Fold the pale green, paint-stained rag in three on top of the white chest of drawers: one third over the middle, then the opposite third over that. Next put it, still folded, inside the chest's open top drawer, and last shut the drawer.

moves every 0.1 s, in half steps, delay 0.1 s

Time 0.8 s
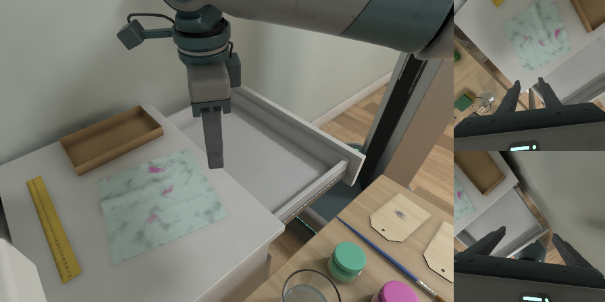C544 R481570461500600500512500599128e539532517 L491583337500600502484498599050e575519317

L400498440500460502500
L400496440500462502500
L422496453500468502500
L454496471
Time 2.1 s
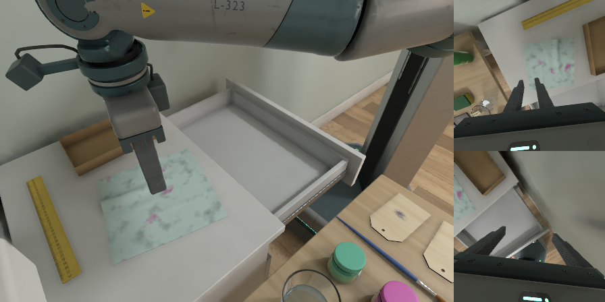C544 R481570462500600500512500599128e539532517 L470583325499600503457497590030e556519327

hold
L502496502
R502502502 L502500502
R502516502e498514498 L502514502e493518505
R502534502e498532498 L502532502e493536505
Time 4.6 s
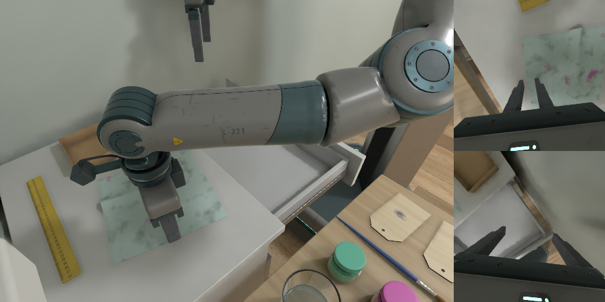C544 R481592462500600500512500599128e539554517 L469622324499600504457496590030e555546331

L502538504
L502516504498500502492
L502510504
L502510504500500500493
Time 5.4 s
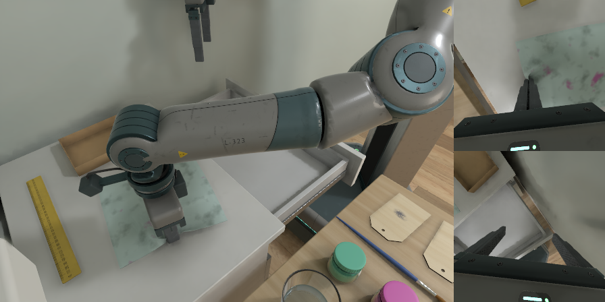C544 R481592462500600500512500599128e539554517 L469627324498600503457496590002e554548334

hold
L504510503498500498500
L503502506487500494500
L501494508474500487500
L499488512464500482500
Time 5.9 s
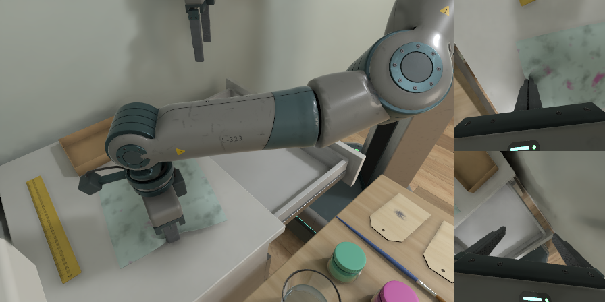C544 R481592462500600500512500599128e539554517 L469627325500600500457500590002e553548334

L498480514459500481500
L498478516457500481500
L496476519457500481500
L495480523459500481500
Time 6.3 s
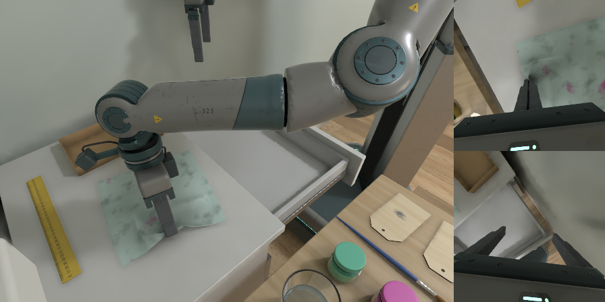C544 R481592462500600500512500599128e539554517 L468625327511597478459525588002e547548339

L491480523459500481500
L491482523459500481500
L491482523460500483500
L494486519470500488500
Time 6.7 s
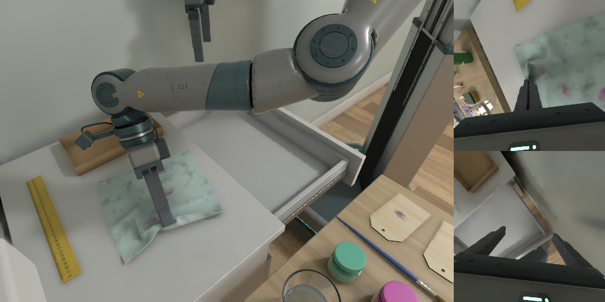C544 R481592462500600500512500599128e539554517 L467622330521588457463548579002e538547349

hold
hold
hold
hold
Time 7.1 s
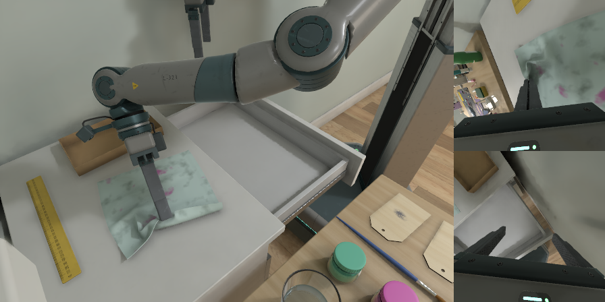C544 R481592462500600500512500599128e539554517 L466621332525582448465558574002e532547356

hold
L502496502
L501492508496504499500
L502484518487512494500
L502478530477518491500
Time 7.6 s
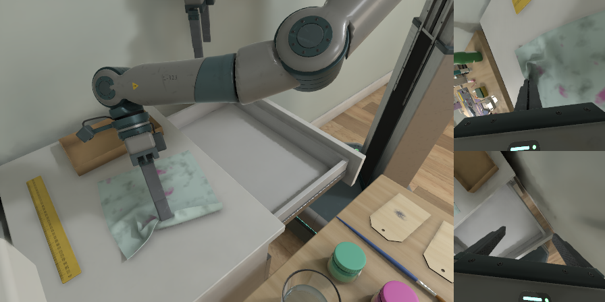C544 R481592462500600500512500599128e539554517 L466621332524582448465558574002e532547357

L501474538472522489500
L500478534475520491500
L501484522
hold
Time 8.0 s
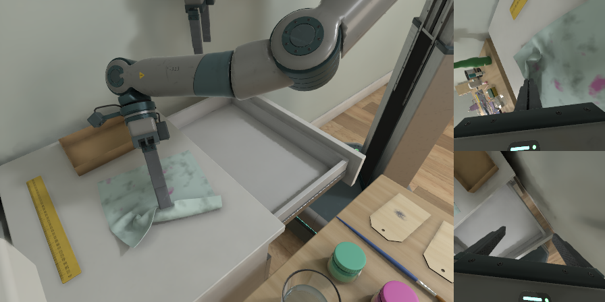C544 R481592462500600500512500599128e539554517 L465618337522573435477569569002e532549360

hold
hold
hold
hold
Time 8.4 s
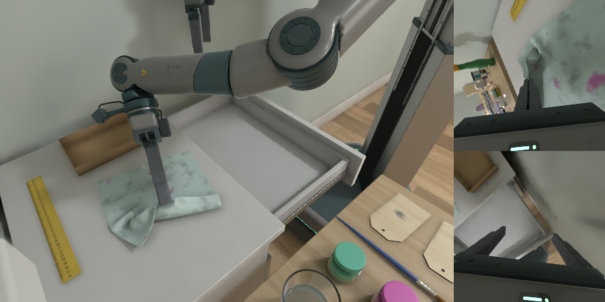C544 R481592461500600500512500599128e539554517 L465617338521571432479571567002e531549361

L502496502
hold
hold
hold
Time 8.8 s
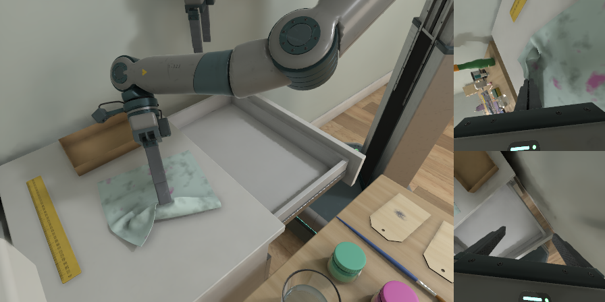C544 R481592462500600500512500599128e539554517 L465617338521571432479571567002e531549361

L504496501
hold
hold
hold
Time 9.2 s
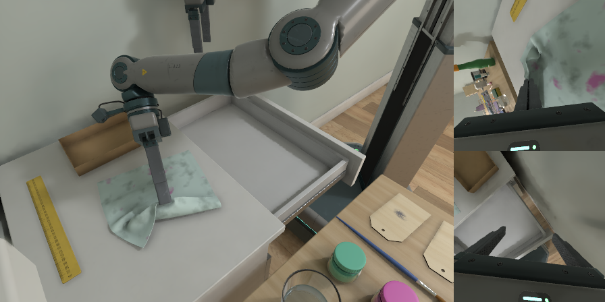C544 R481592462500600500512500599128e539554517 L466617338521571432479571567002e531549361

hold
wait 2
L503502492513494504500
L506506481526490511500
L507508471536484514500
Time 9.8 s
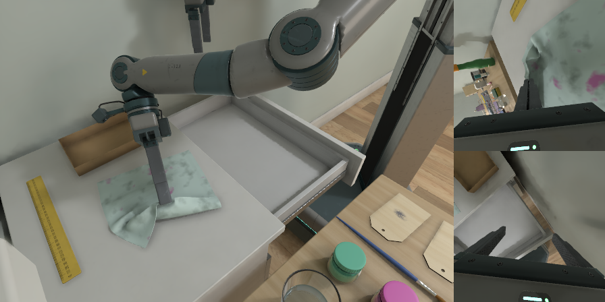C544 R481592462500600500512500599128e539554517 L466617338521571433478570568002e532549361

L509510471540484515500
L507510473540484515500
L507510475540486517500
L509512473541490519500
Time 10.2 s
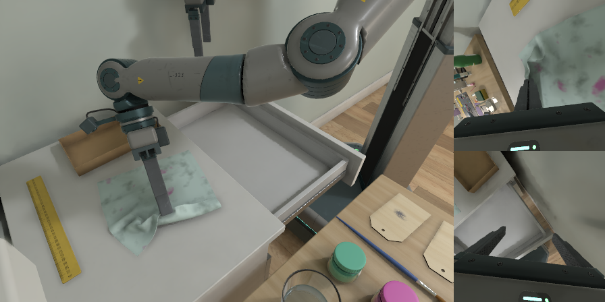C544 R481592461500600500512500599128e539554517 L466619333520586452467552579002e536548352

L511512474543494519500
L513510474543498521500
L515510474543500521500
L515510474541500521500e554494445
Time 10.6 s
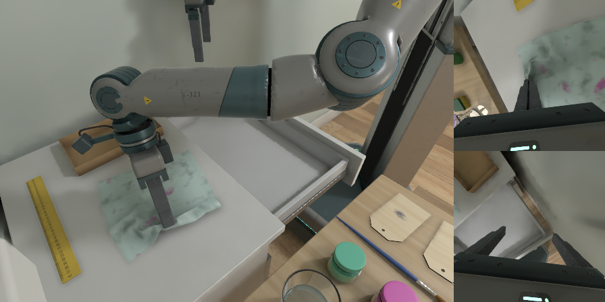C544 R481592462500600500512500599128e539554517 L468622328513596475459528587002e544548342

L515512474539500519500
L513512476536500518500
L513512476534500516500
L512508482524500511500
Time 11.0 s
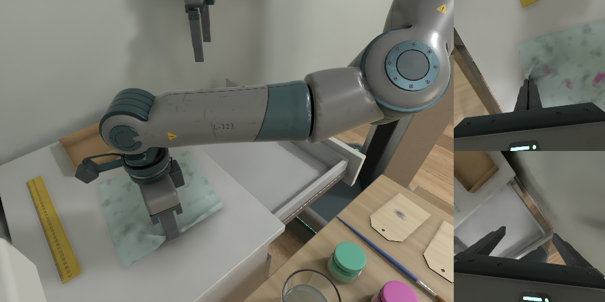C544 R481592461500600500512500599128e539554517 L470624324502600497457503590002e553547333

hold
L504498500
hold
hold
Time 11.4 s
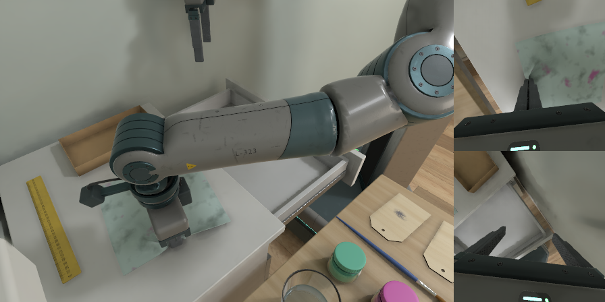C544 R481592461500600500512500599128e539554517 L471626321497600508457492590002e557547331

L500496504486502498500
L501494506473504495500
L499492510461504493500
L497490512459504493500
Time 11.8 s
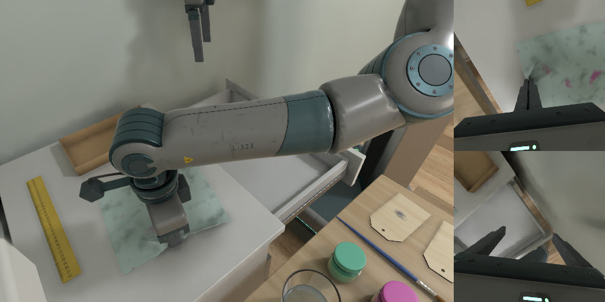C544 R481592461500600500512500599128e539554517 L471625322498600502458498591002e556547331

L497488512457506493500
L497488510457506491500
L497488510456504489500
L496488513456502489500
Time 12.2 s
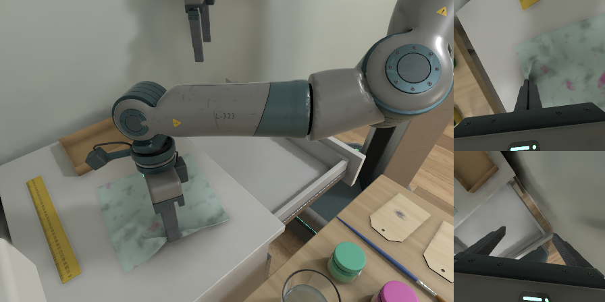C544 R481592462500600500512500599128e539554517 L470624323502597478461521590002e554549334

L494488517456502489500
L494488517456500489500
L494488519456500489500
L494486517459500491500
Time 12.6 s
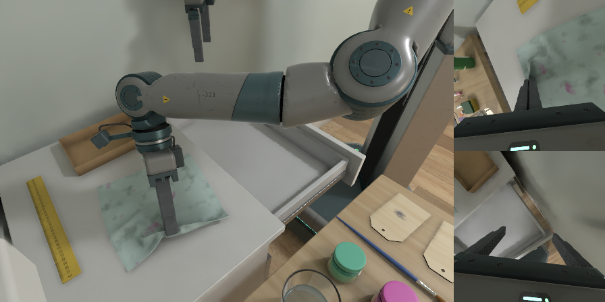C544 R481592462500600500512500599128e539554517 L469623325507589455464545582002e547550341

L497488512471500493500
hold
hold
hold
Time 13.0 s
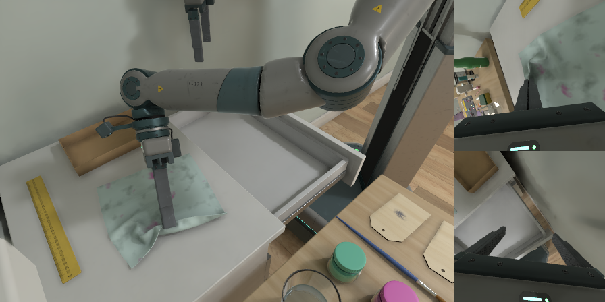C544 R481592462500600500512500599128e539554517 L468621327511578439467561572002e542552349

hold
hold
L504500500512498501500
L505504495525496503500
